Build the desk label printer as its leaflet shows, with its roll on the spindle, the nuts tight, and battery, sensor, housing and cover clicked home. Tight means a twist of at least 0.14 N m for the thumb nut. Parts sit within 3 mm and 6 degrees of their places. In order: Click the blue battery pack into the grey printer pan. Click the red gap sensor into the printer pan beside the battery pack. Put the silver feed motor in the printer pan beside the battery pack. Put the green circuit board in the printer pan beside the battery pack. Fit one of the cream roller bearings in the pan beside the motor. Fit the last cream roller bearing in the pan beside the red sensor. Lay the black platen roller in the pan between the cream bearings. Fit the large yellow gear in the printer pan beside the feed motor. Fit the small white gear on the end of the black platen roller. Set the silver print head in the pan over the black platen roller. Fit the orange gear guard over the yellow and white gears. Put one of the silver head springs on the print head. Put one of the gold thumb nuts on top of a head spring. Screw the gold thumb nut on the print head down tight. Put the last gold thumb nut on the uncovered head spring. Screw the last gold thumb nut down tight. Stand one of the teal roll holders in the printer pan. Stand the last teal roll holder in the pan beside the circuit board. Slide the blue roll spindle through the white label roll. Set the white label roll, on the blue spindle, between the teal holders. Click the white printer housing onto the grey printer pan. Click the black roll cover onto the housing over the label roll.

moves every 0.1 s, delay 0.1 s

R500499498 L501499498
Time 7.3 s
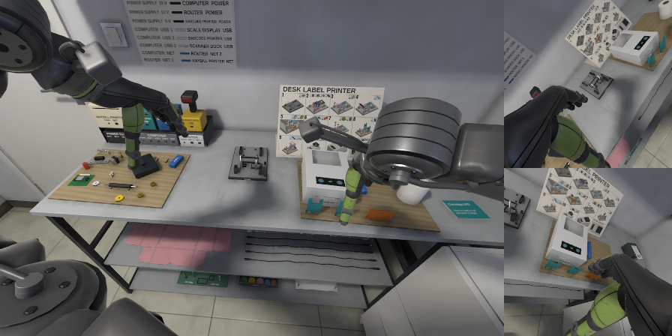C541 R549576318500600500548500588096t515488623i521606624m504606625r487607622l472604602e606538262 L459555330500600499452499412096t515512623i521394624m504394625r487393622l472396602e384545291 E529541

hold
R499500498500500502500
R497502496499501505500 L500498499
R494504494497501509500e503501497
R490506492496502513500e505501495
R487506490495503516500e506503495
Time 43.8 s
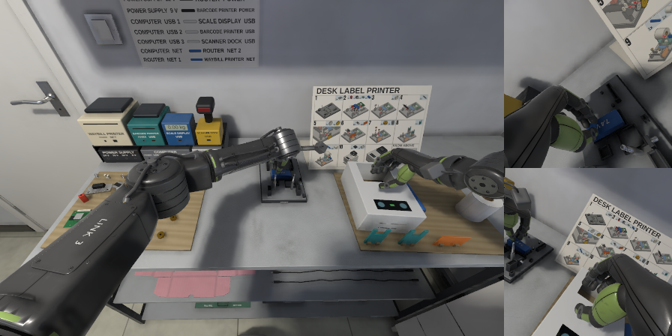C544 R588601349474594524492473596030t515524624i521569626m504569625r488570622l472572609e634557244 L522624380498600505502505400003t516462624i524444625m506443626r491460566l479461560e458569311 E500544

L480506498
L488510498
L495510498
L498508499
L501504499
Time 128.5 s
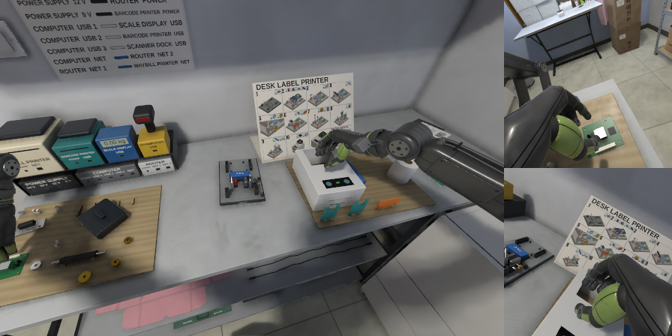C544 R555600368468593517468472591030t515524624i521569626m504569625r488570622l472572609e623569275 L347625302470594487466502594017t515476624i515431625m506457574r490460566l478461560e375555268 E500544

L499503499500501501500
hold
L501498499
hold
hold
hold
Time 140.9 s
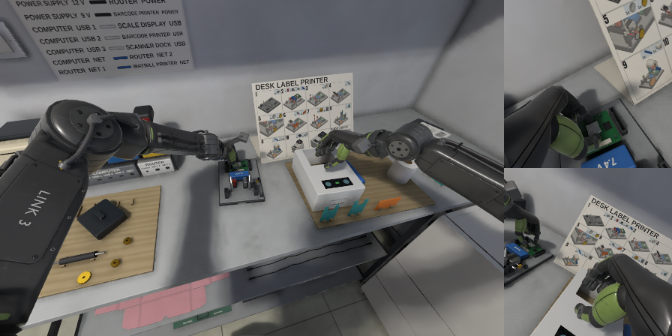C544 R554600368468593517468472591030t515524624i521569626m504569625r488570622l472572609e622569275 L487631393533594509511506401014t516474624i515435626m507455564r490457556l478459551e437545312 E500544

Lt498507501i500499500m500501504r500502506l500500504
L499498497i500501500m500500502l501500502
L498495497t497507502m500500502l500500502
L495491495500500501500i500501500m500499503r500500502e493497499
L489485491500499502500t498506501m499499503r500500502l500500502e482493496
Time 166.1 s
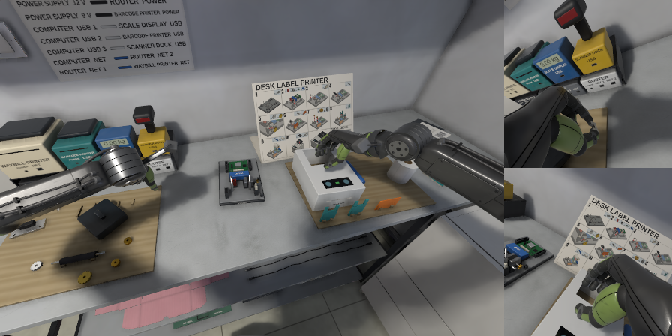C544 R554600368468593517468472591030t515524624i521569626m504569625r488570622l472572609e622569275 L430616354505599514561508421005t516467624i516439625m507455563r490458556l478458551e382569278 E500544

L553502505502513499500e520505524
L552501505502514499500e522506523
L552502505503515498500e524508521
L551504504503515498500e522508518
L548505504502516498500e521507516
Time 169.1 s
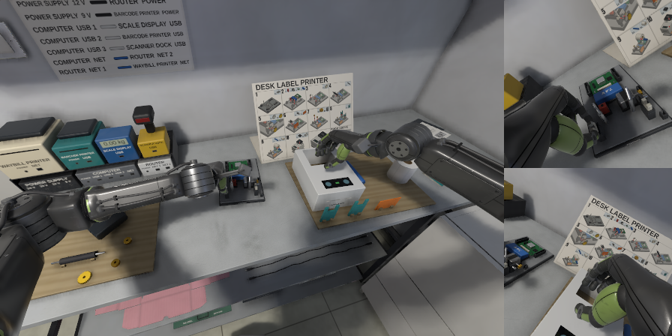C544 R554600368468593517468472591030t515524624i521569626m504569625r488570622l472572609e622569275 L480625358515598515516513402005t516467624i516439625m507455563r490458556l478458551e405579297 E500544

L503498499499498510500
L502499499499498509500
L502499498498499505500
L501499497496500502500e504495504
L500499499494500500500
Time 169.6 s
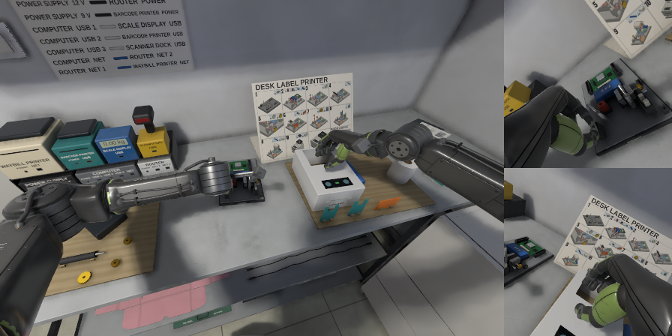C544 R554600368468593517468472591030t515524624i521569626m504569625r488570622l472572609e622569275 L481625358499599513517513402005t516467624i516439625m507455563r490458556l478458551e412577302 E500544

L499500501492500499500
L499501502492500498500
L499502501494500499500
L499503500
L499503500
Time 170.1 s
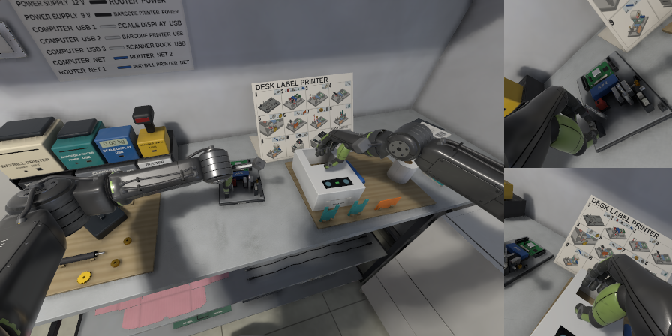C544 R554600368468593517468472591030t515524624i521569626m504569625r488570622l472572609e622569275 L481626358499600501517501401005t516466624i515439625m507455563r490458556l478458551e414575303 E500544

hold
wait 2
Lt500494498i501507498
Lt500499500i500501500
Lt500502500i500498500
Lt500504500i500496500
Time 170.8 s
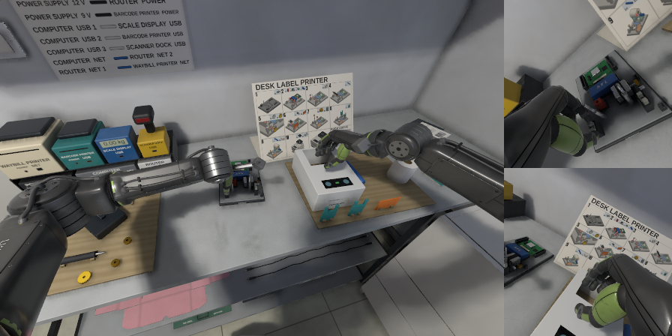C544 R554600368468593517468472591030t515524624i521569626m504569625r488570622l472572609e622569275 L481626359499600500517500401006t515468624i515439625m507455563r490458556l478458551e414576304 E500544

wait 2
Li500498500
Li500499500
L499498499m500501502r500501502l500501501
L499496499t500502500m500501506r500500504l500502504
L499492499r500501503l501503504
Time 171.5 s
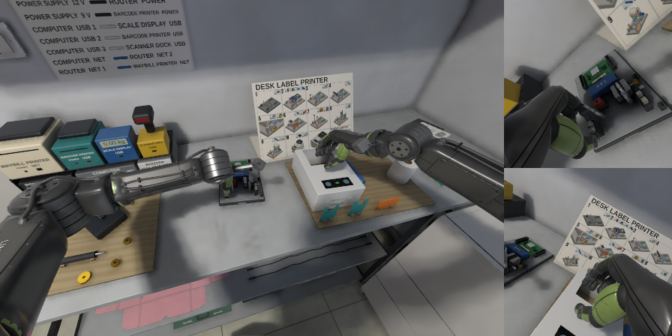C544 R554600368468593517468472591030t515524624i521569626m504569625r488570622l472572609e622569275 L481627359499600500517500401012t515471624i515434625m507455563r490458557l478458551e414576303 E500544

L499488499i499499501m499500506r500501506l501501505
L498484498t500501501m499499504
L494481495m499500502r500501504l500500503
L487480492t500512501i500489500m500500502e485488496
L477482488t500517500i500483500m500500502r500500502l500500502e477488491
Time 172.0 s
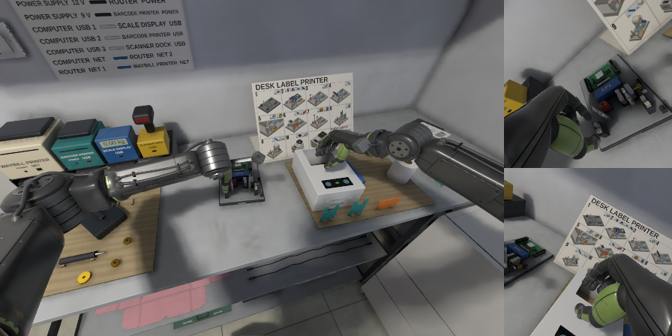C544 R554600368468593517468472591030t515524624i521569626m504569625r488570622l472572609e622569275 L480620358499600500517500401015t515474624i515432626m506456571r491460564l479461557e413573303 E500544

L469487483500499500500i500485499e471492485
L461492478m500500502
L456496475499499499500
L454497474m500501501
L454497475500499500500
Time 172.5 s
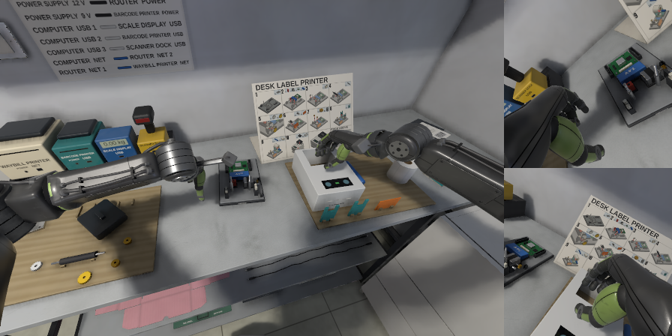C544 R554601368468593517468472591030t515524624i521569626m504569625r488570622l472572609e622569275 L462614348500600500518500402039t515490625i515416625m506456574r491460566l479461559e396569293 E500544

L454498474
L455498474e467486457
L454498475499499500500
L454498476
L454500475500499500500
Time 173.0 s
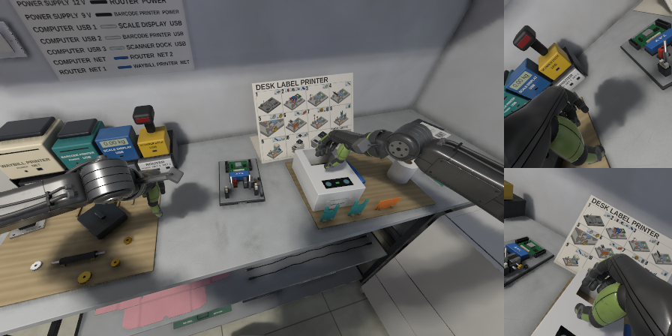C544 R554600368468593517468472591030t515524624i521569626m504569625r488570622l472572609e622569275 L437613335500600500519500402040t515491624i515416625m506457574r491460566l479461559e376563270 E500544

L453502475
L454503476500499500500
L455504475
L455506474499499501500
L457510474
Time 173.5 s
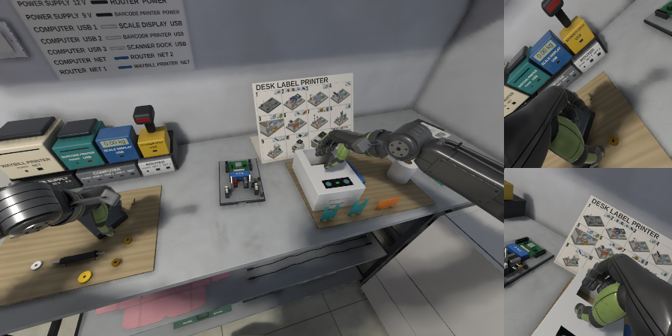C544 R554600368468593517468472591030t515524624i521569626m504569625r488570622l472572609e622569275 L412615322501600500521499402040t515491624i515416625m506457574r491460566l479461559e367555240 E500544

L461515475500499500500
L466517478
L472517483500499500500
L481515488e502497488
L490511493
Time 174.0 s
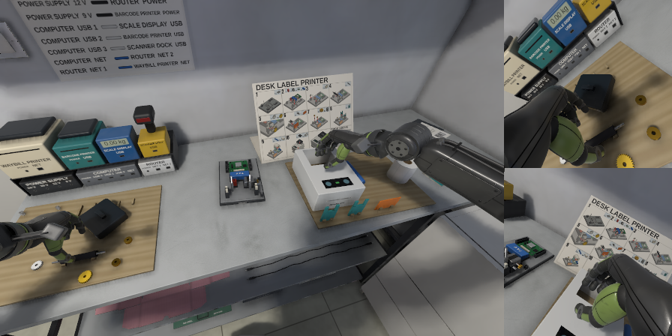C544 R554600368468593517468472591030t515524624i521569626m504569625r488570622l472572609e622569276 L393622310500600499522499403040t515491624i515416625m506457574r491460566l479461559e369546221 E500544

L496506497
L499503499
hold
hold
hold
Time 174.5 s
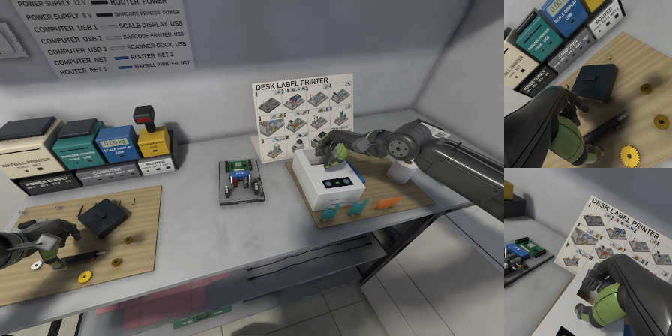C544 R554600368468593517468472591030t515524624i521569626m504569625r488570622l472572609e622569276 L389627308500600499523499403040t515491624i515416625m506457574r491460566l479461559e369546220 E500544

hold
hold
L502499499
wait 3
Li501499501
Lt500504500i502494501m500499509
Lt500512500i505489501m499488532
Lt500518499i506482499m499460547
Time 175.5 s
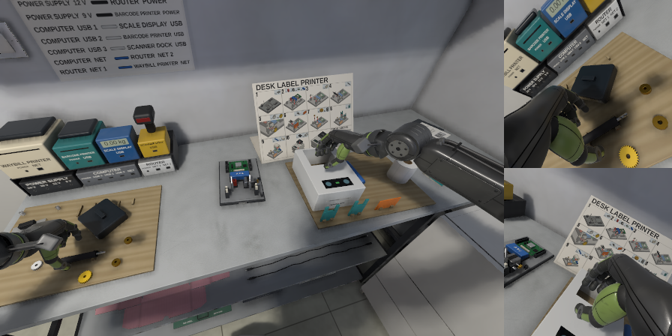C544 R554600368468593517468472591030t515524624i521569626m504569625r488570622l472572609e622569276 L389627308500600499523499403041t515491625i516413626m506457576r491460566l479461559e369546220 E500544

Lt500517498i506488499m500447540
Li504491498m501454518
Lm501473502
Li501497499m501486499
hold
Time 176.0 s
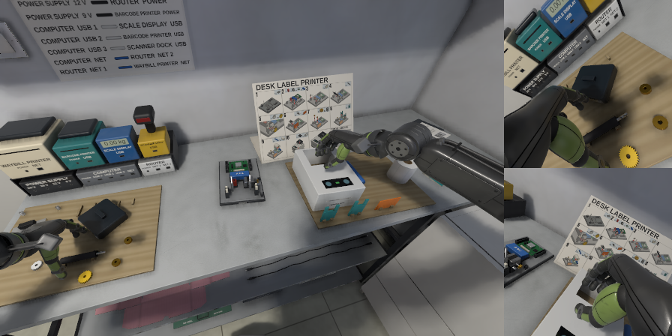C544 R554600368468593517468472591030t515524624i521569626m504569625r488570622l472572609e622569276 L389627308500600499523499403096t515511623i523395624m506401625r491460566l479461559e369546220 E500544

hold
hold
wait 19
L501499500500499500500t500483501i500515501m500512500
Lt500482501i500516501m500513500
Lt500484501i500514500m500513500
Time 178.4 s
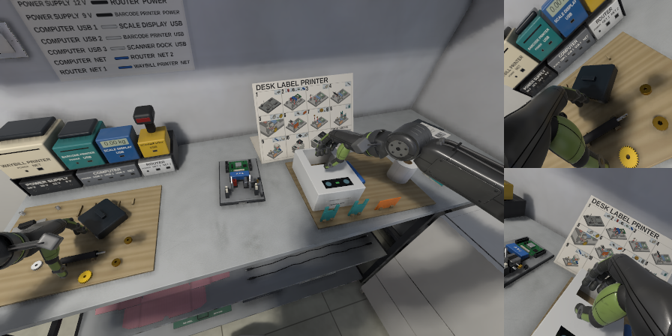C544 R554600368468593517468472591030t515524624i521569626m504569625r488570622l472572609e622569276 L389627308501600499524499403087t515503624i523403626m506400625r491460566l479461559e369546220 E500544

L501501499500499500500t500486500i500512500m500513500
L501503499t500485500i500513500m500512500
L501506499500499500500t500485500i500513500m500512500
L501511499i500512500m500512500
L501514500t500498500i500505500m500512500
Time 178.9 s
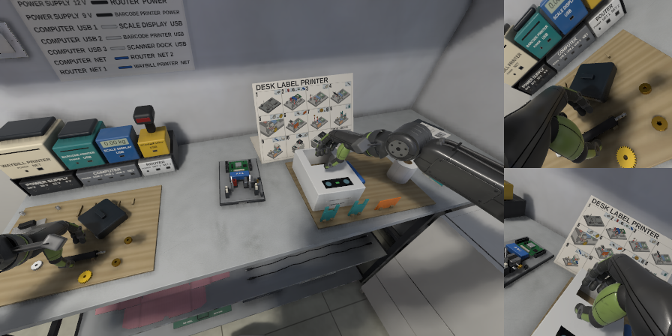C544 R554600368468593517468472591030t515524624i521569626m504569625r488570622l472572609e622569276 L390629308501600499525499403047t515482624i523422625m506418625r491460566l479461559e369547221 E500544

L501511499t500499500i500505500m500505500
L500506499t500498500m500504500
L500503499t501496500i500503500m500501500
Lt500498500i500501500m500502500
Lt501494499i500503499m500503499r500500499
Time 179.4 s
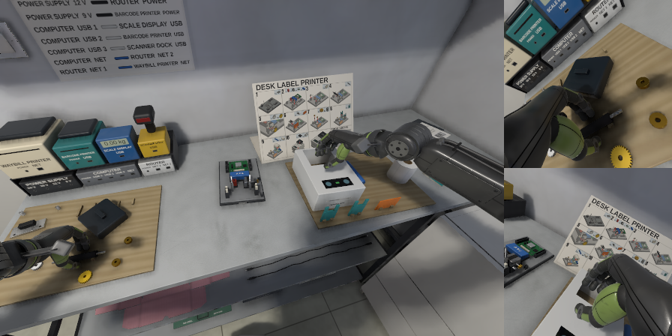C544 R554600368468593517468472591030t515524624i521569626m504569625r488570622l472572609e622569276 L390634308501600499525499403032t515476624i523430625m506429625r491460566l479461559e368548224 E500544

Lt500496500i500505500m500505500r499500500
Li500504500
Lt500498501i500503501m500504501r500500501
Lt500497500i500504500m500504500
Lt500496500i500505500m500505500
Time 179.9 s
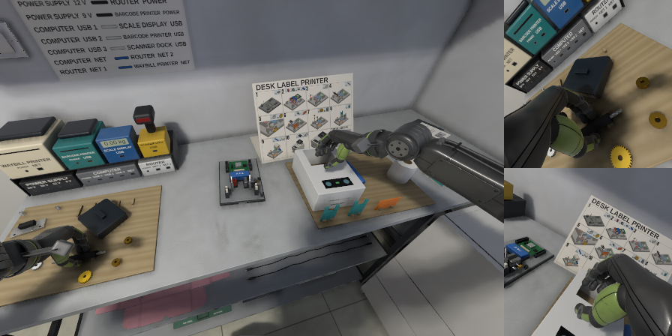C544 R554600368468593517468472591030t515524624i521569626m504569625r488570622l472572609e622569276 L390634308501600499525499403022t515472624i523435626m506434625r490460566l478461559e368548224 E500544

Lt500495500i500505500m500505500
Li500505500m500505500
Lt500501500i500505500m500505500
Lt500499500i500501500m500501500
Lt500490497i499503498m500503498r500500499
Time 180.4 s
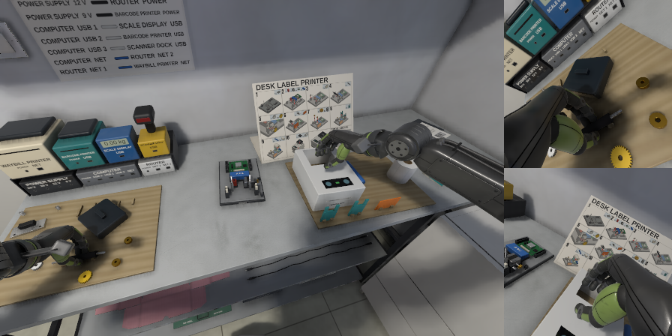C544 R554600368468593517468472591030t515524624i521569626m504569625r488570622l472572609e622569276 L390634308501600499525499403013t515469625i524441626m506440626r490460566l478461559e368548224 E500544

Lt501481494i499506497m500505497r500500497l500500497
Lt502478492i499509497m499508496l501500497
Lt502480493i499510497r500500497
L501498500m499509496r500500497l501499498
L501495500l500500498
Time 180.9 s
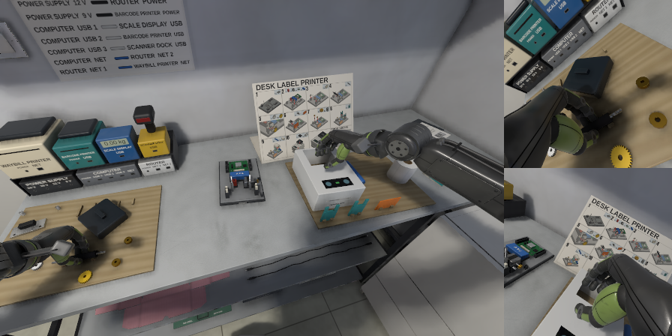C544 R554600368468593517468472591030t515524624i521569626m504569625r488570622l472572609e622569276 L390634308501600499525499403010t515466624i524441625m506441625r490460563l479461556e368548224 E500544

L503491500501500501500r500500497l500500498
L507484503502500501500r500500497l500500498
L513478507
L520474513503501501500r500499497l500499498
L528474520504502501500
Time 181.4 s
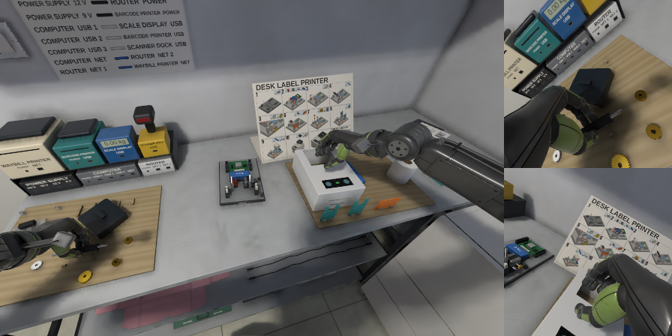C544 R554600368468593517468472591030t515524624i521569626m504569625r488570622l472572609e622569276 L393628310500600501525501403010t515466624i524442625m506441625r491460559l479460553e368548223 E500544

L533478526505502501500
L537482529505502501500r499499499l500499499
L541487530504501501500
L543490529504501501500
L545493525504502501500t503481493r500498499
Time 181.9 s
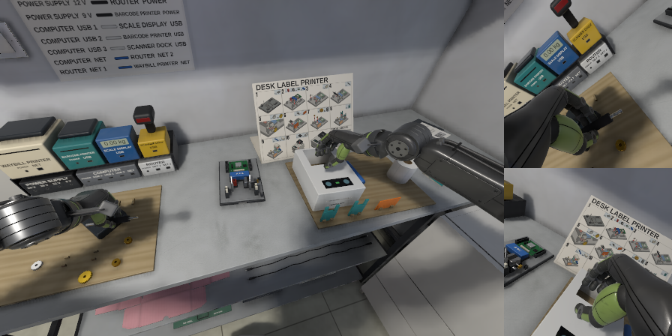C544 R554600368468593517468472591030t515524624i521569626m504569625r488570622l472572609e622569276 L413617326498600509522510403010t515466624i524442625m506441625r490458557l478458551e367555240 E500544

L547495521504502501500e513515552
L550496517505501501500e517516552
L551497515505501501500e521517551
L551499513504501500500
L551498513504501501500
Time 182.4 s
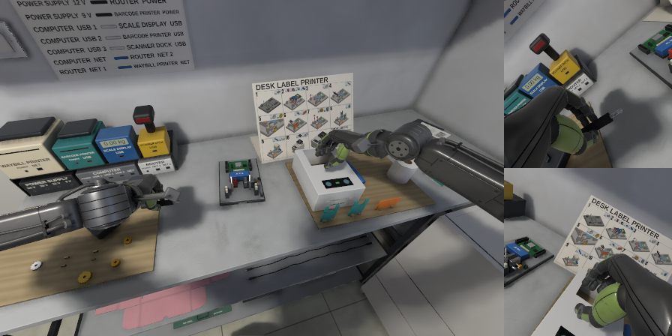C544 R554600368468593517468472591030t515524624i521569626m504569625r488570622l472572609e622569275 L440615337497598517519518403010t516466624i524441625m506441625r490457556l478458551e375565268 E500544

L551498514504502501500
L550498516504502501500
L548497518505502500500i497510496e541509538
L547496520505502500500e542505534
L546493521505502501500e544503531
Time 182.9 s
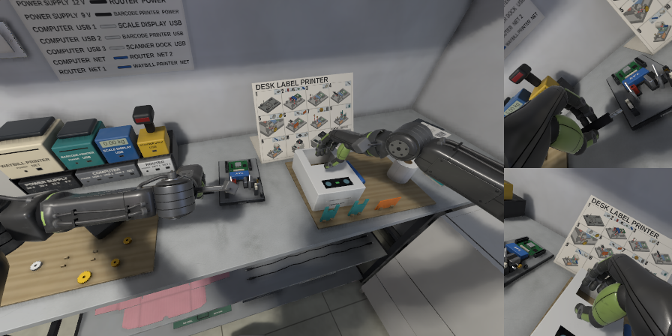C544 R554600368468593517468472591030t515524624i521569626m504569625r488570622l472572609e622569275 L467615347496597526515526405010t516466624i523441625m506441625r490457556l478458551e395573292 E500544

L546492521505502501500e544503527
L542495519505502500500e540503521
L536499517505502500500
L526505513505501500500
L517513508504501500500
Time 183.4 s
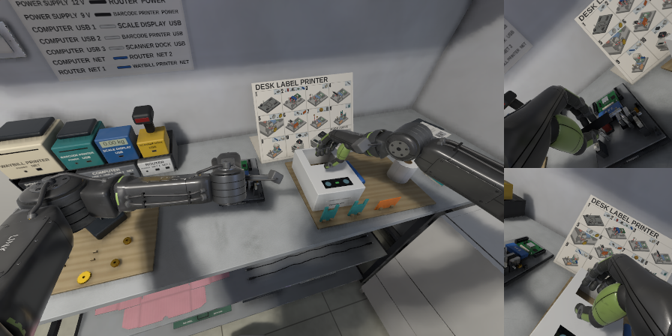C544 R554600368468593517468472591030t515524624i521569626m504569625r488570622l472572609e622569275 L488613358495594533512533407010t516466624i523441625m506441625r490457556l478458551e417575305 E500544

L509518503
L502519500
L499514499
L499509499
L499504499
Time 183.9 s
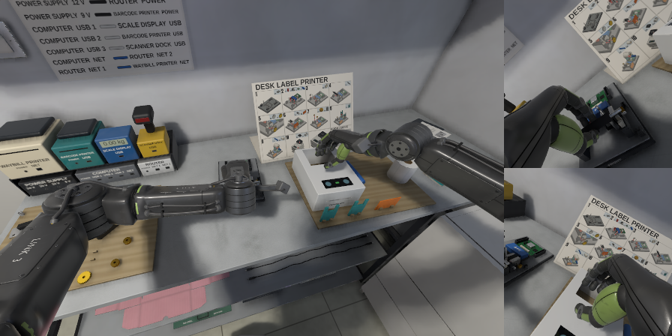C544 R554600368468593517468472591030t515524624i521569626m504569625r488570622l472572609e622569275 L493622360496593536511537408010t516466624i523441625m506441625r490457556l478458551e423580305 E500544

hold
Lt501481493
hold
hold
hold
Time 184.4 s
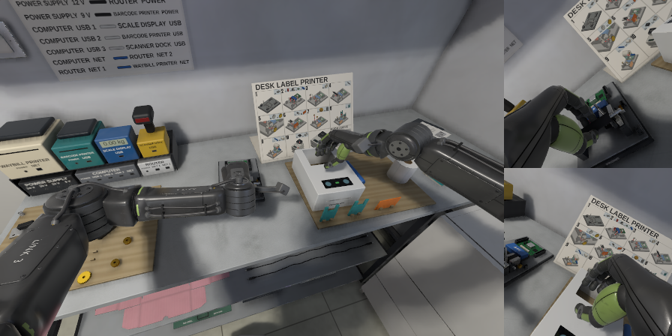C544 R554600368468593517468472591030t515524624i521569626m504569625r488570622l472572609e622569275 L493623360496593536511537408010t515466624i523441625m506441625r490457556l478458551e423581305 E500544

L498499499
L497499499
hold
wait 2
L500499498
L500501498500501499500e500497501
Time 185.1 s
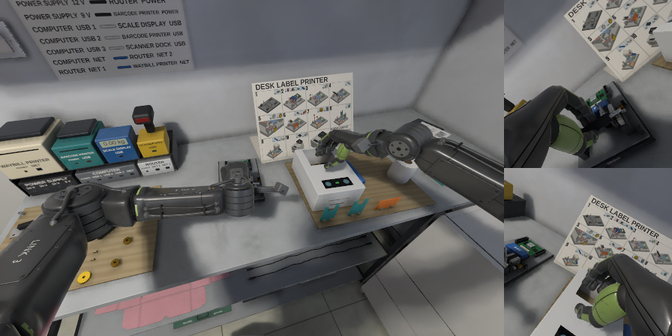C544 R554600368468593517468472591030t515524624i521569626m504569625r488570622l472572609e622569275 L493623360496593536511537408010t515466624i523441625m506441625r490457556l478458551e422581305 E500544

L499503498
L499503499501501499500
L500503499
L499504499
L499504498
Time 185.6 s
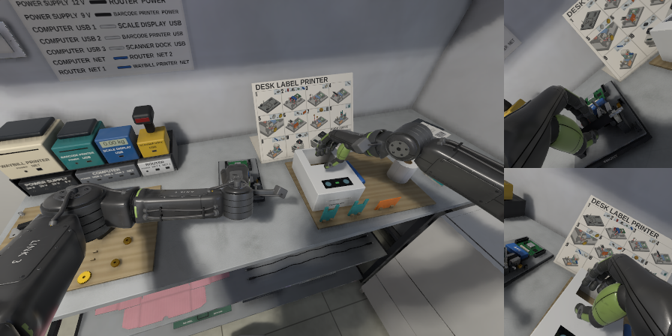C544 R554600368468593517468472591030t515524624i521569626m504569625r488570622l472572609e622569275 L493625360497593537510537408010t515466624i523441625m506441625r490457556l478458551e422581305 E500544

L499504499
L499505499
L499499499
hold
hold
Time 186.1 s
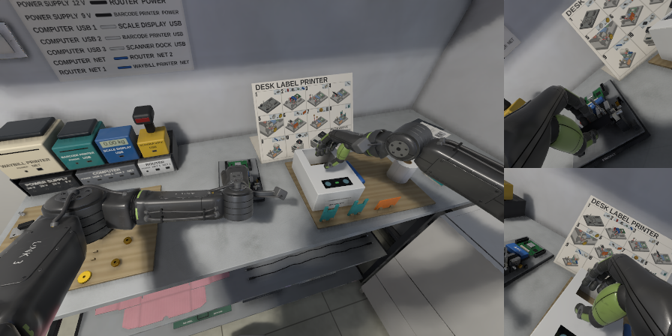C544 R554600368468593517468472591030t515524624i521569626m504569625r488570622l472572609e622569275 L493626360497593537510537408010t515466624i523441625m506441625r490457556l478458551e422582305 E500544

hold
hold
L499499499
hold
hold
L498499500
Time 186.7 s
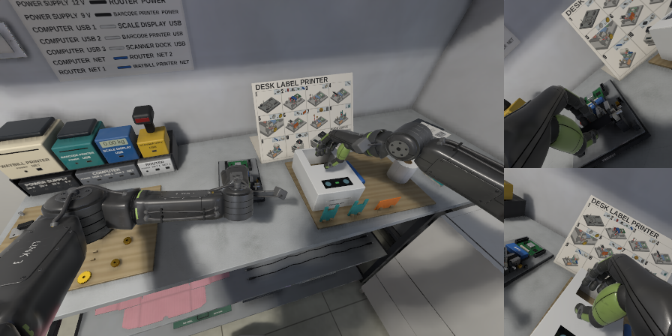C544 R554600368468593517468472591030t515524624i521569626m504569625r488570622l472572609e622569275 L493626360497593537510537408010t515466624i523441625m506441625r490457556l478458551e422582304 E500544

L498501500
L498502500
L499504499
L499506499
L499499500
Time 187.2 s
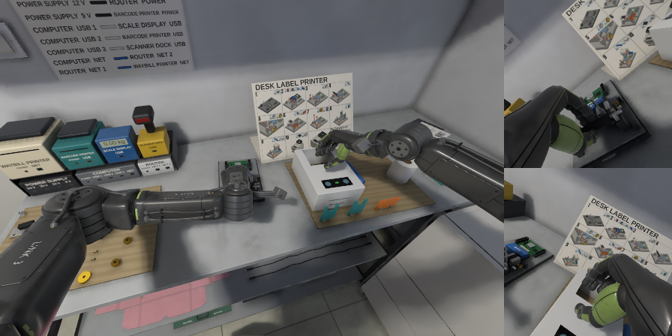C544 R554600368468593517468472591030t515524624i521569626m504569625r488570622l472572609e622569275 L493626360497593537510537408010t515466624i523441625m506441625r490457556l478458551e421582305 E500544

hold
hold
hold
hold
hold
